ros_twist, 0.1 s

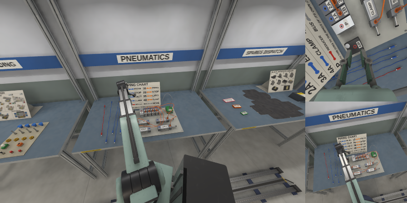R 391 -573 173, -20 0 -98, 1 100 0, 24. Base. Camera -23 88 852, 20 -74 -65, -96 -27 0

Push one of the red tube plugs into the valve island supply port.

twist: {linear: {x: 0.172, y: 0.000, z: -0.038}, angular: {x: -0.07, y: 0.37, z: 0.98}}
gripper: {position: 0.024}
cmd_vel: {linear: {x: 0.000, y: 0.000}, angular: {z: 0.00}}
